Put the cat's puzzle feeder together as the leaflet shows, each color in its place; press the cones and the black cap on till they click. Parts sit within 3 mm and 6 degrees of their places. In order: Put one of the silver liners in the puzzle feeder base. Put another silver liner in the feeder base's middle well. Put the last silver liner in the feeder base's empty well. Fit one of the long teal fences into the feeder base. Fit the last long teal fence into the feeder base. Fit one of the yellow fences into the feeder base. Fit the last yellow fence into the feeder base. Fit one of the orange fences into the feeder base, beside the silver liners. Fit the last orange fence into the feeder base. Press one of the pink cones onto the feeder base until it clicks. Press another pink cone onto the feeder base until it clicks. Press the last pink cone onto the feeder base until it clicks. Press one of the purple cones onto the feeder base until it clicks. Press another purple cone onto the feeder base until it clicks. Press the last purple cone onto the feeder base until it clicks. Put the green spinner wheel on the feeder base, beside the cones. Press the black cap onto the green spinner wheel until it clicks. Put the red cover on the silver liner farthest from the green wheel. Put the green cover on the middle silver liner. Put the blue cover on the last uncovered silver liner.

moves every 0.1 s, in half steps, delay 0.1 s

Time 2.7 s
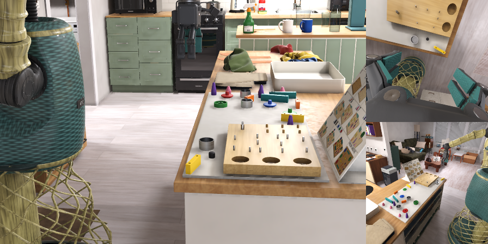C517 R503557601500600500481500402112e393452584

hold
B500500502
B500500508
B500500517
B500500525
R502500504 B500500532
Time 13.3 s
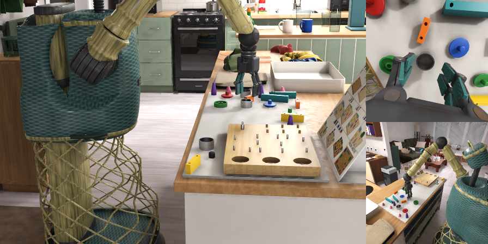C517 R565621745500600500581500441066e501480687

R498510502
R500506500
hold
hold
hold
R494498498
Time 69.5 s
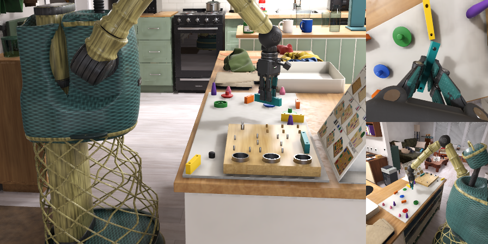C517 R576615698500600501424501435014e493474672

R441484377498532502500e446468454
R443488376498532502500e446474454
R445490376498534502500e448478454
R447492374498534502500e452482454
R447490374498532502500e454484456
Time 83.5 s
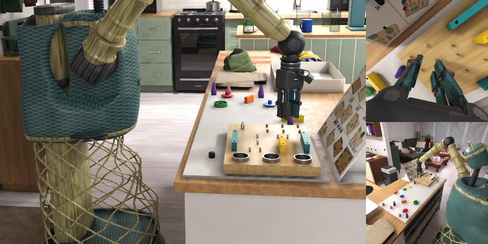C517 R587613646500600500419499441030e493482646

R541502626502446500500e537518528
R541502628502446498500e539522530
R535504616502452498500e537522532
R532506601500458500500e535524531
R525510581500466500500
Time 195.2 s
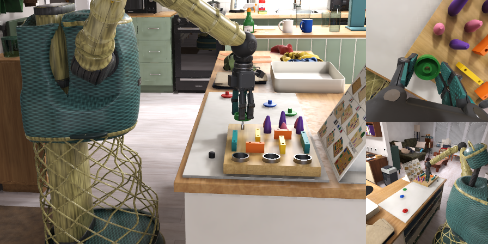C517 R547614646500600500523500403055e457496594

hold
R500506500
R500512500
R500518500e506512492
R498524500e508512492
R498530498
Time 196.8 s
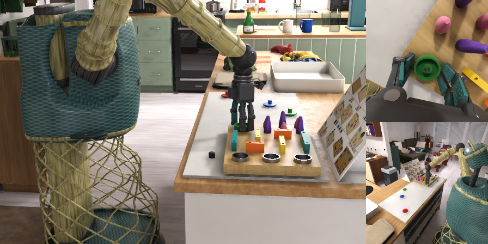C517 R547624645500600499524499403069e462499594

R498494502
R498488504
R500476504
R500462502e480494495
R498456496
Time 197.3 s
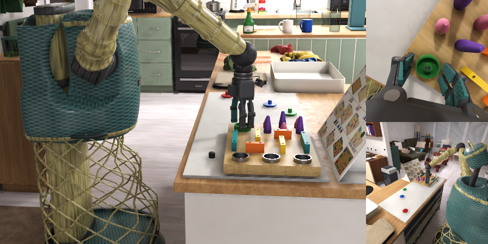C517 R547619645500600500524500403069e459498593

R493462488500502500500
R483476471500502500465
R472488455500504500500
R457496436500504500500e430522457
R441500419500506500500e410534448
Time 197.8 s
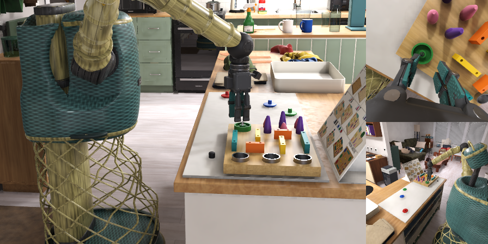C517 R542613637500600500521500402034e450498589

R447502428e420530459
R468500457e455516478
R485500479498502502500e480506491
R491498488e486502495
R489498486498502502500e486504495
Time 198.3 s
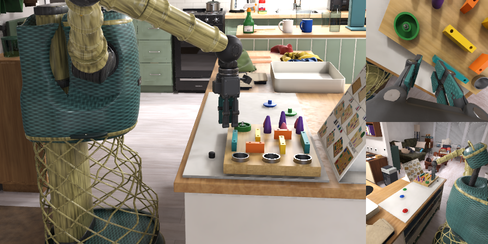C517 R533614624500600501519501402034e433505579

R489498482
R491498482
R489498484500502500500
R489498486
R489498486e481520485
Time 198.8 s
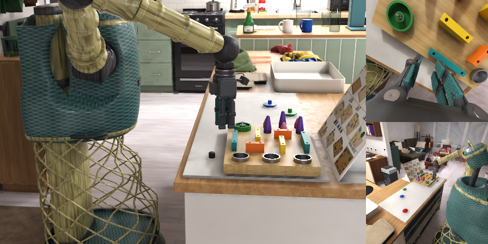C517 R529613618500600501517501401034e427507577

R489498486e472570457
R489498482e465618434
R487500477500502500500e467642433
R485500477e468644443
R485500477498502500500e474630459
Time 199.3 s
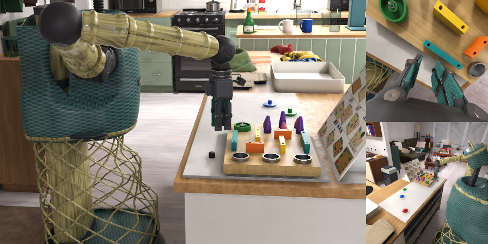C517 R526613613500600501516501401034e418537562

R483498477498502500500e477614471
R483498477e481602479
R483498477500502502500e485592485
R481500475e482592489
R477502471498504500500
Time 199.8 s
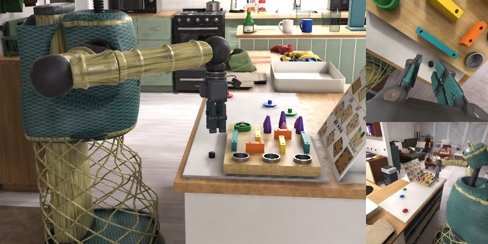C517 R521613606500600501515501401034e412567556

R481510475
R491522488
R498530496
R500530500
R500520502
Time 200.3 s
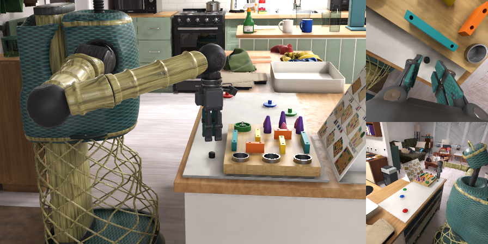C517 R519618602500600500513500401034e409580556

R500512502e498486498
R500506498
hold
hold
R500498502500500500500
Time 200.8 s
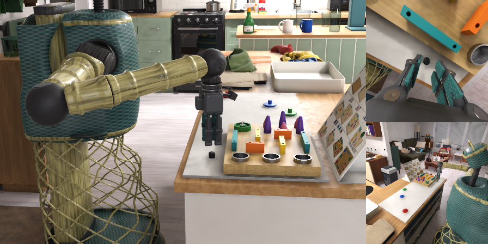C517 R519621602500600500513500401034e408580556

hold
hold
R500500504
R500504504
R500518502
R500532500
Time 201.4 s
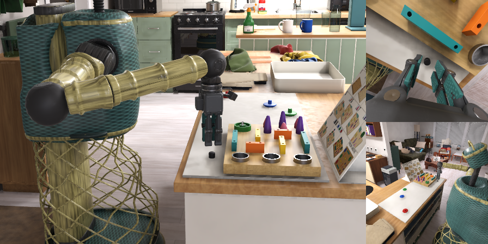C517 R519622602500600500513500401034e408580556

R500542500
R500544502
R500530502
R498512502e498496498
hold
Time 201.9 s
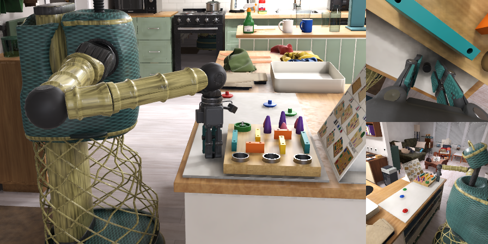C517 R519631602500600500513500401034e408582556

hold
hold
R500500500500500500466
hold
R500502502
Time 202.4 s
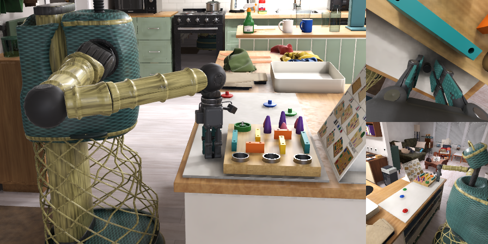C517 R518632602500600500513500401018e407581556

hold
R500500502
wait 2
R500494502
R500484500
R500470500
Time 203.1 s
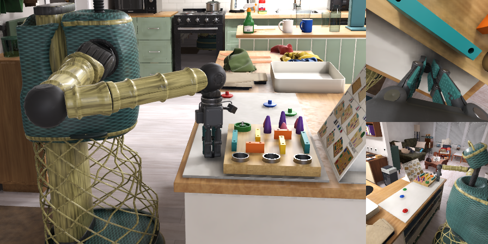C517 R518630602500600500513500401016e407581556

R500460502
R500466502
R500478502
hold
hold
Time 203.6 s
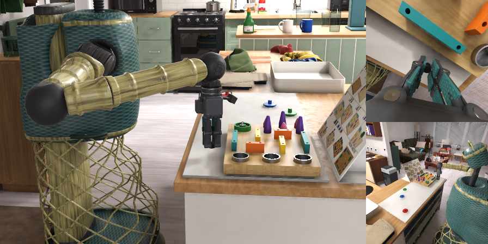C517 R518623602500600500513500401016e408579556

hold
R502492504
R506482508
R513466523
R522454539
R536454560
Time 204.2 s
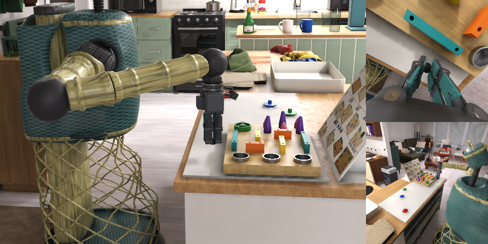C517 R520618605500600500513500401016e413570556

R547462576
R556478588
R562494595e599390534
R564500595e602406540
R562500593e600420546
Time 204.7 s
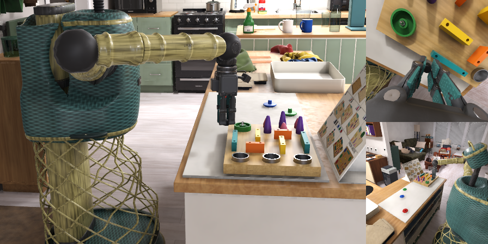C517 R535612627499600499513499401016e438538564

R555498582e586436544
R541496566e565458535
R526498541
R517502523
R510506510
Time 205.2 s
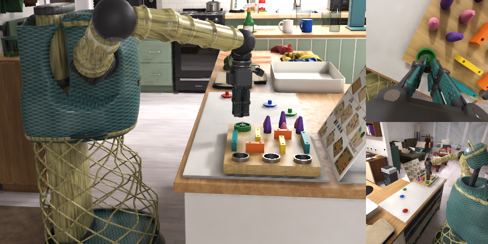C517 R546612645500600500513500401016e454527573

R504510504
R500510500
R500506498
hold
hold
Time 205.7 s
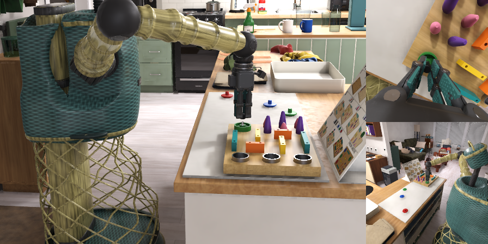C517 R547614645500600500513500401016e455527573

R500506500
R500512498
R500516498
R500518500
R500520502
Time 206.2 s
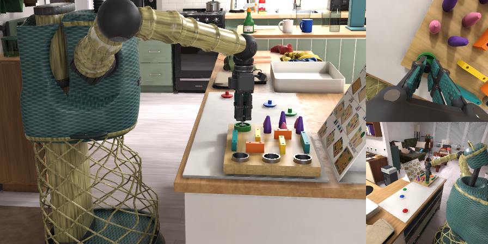C517 R547616645500600500513500401016e456528573

R502524500
R502520500
R502522500e506510498
Re506512498
hold
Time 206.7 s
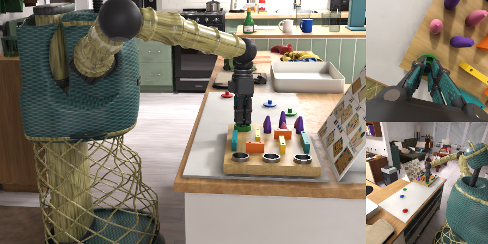C517 R548619645500600500513500401016e457528573

hold
R500516500
R500510500500500500514
hold
hold
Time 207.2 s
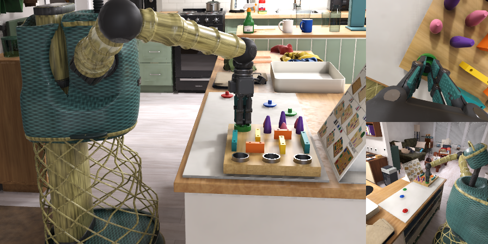C517 R548620645500600500513500401029e457529573

R500500500
hold
R500492502
R500484502
R500470504
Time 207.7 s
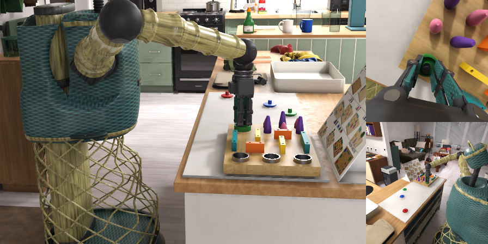C517 R548619645500600500513500401030e457529573

R498460508
R499466524e506486508
R502480542e523482517
R505496564500500502500e543474530
R506504586e558466542
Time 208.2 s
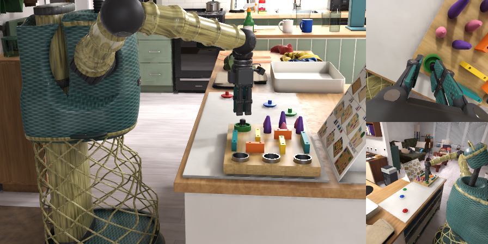C517 R548612652500600500513500401030e458525575

R501506608e570462555
R497504624e577458565
R496504634e583458576
R496502638e583458584
R494506640e582464592
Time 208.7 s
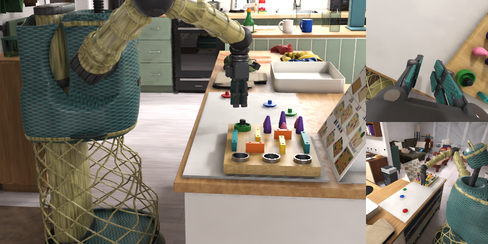C517 R548613683500600499513499401030e478513592

R496506640e582468598
R498508636e578474601
R502504634e574480605
R506502636e572486609
R510500639e565488613
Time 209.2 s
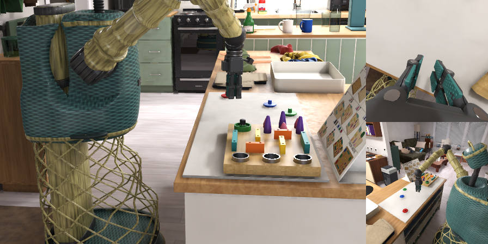C517 R547615721499600499513499401030e500505621

R508506636e559494617
R504510636e553500616
R502508638e549502620
R502504640e543506620
R500504634e535508616
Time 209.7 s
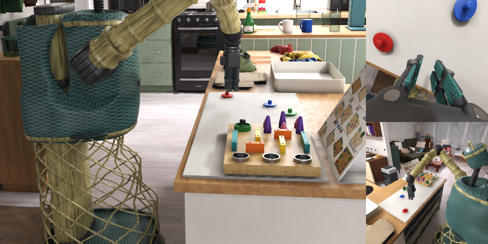C517 R549617762499600499513499401030e518503661

R495506620e526510603
R496504598e518510585
R499502578e511510567
R500504554e508508546
R499508532e507508528
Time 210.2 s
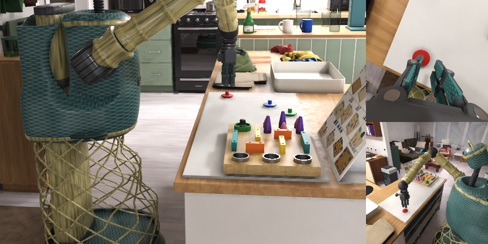C517 R548618786499600499513499401030e523506681

R499514516e505508512
R498520506
R500514500
R500506498
hold
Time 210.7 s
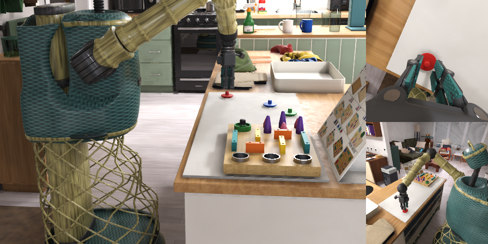C517 R548622789500600500513500401030e524508685

hold
hold
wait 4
R500506498
R500514498
R500526498
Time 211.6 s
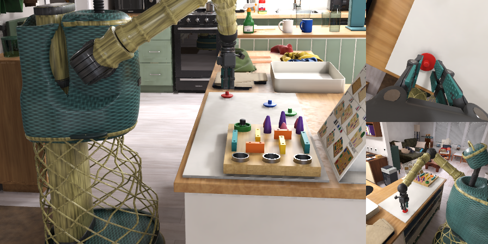C517 R548623789500600500513500401030e525508686

R502534500e510516506
R500526500e510514504
R500514500e504506502
Re500500500
hold
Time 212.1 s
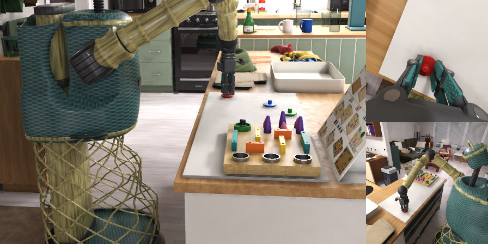C517 R548629789500600500513500401030e526511687

R500500500500500500470
R498502500
R498504500
hold
hold
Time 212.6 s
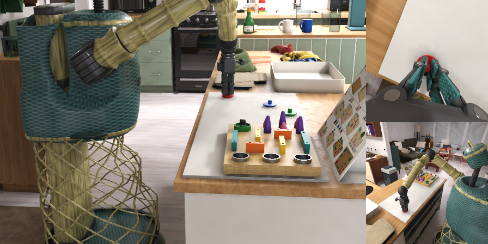C517 R548629789500600500513500401011e526511687

hold
R500500500
R500496500
R498486500
R498470500
R500460500e491486488
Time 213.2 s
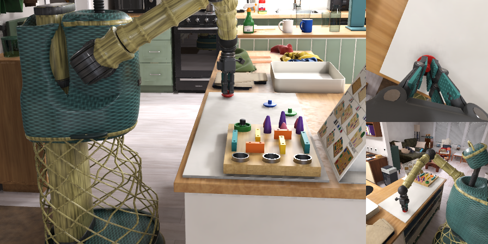C517 R548627789500600500513500401011e526510687

R500466500e495490488
R502478500e496492494
Re498496498
hold
hold
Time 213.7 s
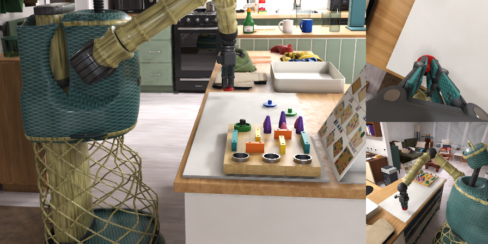C517 R548621789500600500513500401011e524507685

hold
R498496498
R500492492
R503490476
R504490458e494494460
R507490436e491492438
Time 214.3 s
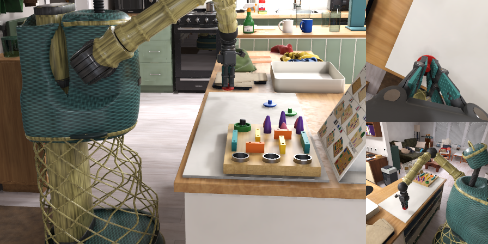C517 R548619785500600500513500401011e523506680

R510488416e485490421
R514484397e478490405
R517482383e470492393
R521482373e467496387
R525484369e463502386
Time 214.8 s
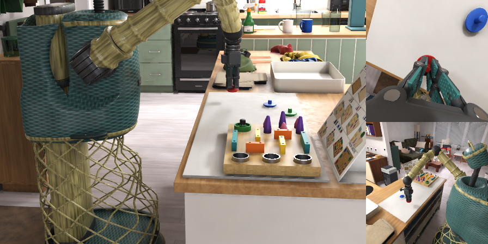C517 R552615758500600501513501401011e516504652

R525482369e457504388
R522482367e451506390
R520480365e446508392
R522482365e442514395
R526482365e440516401
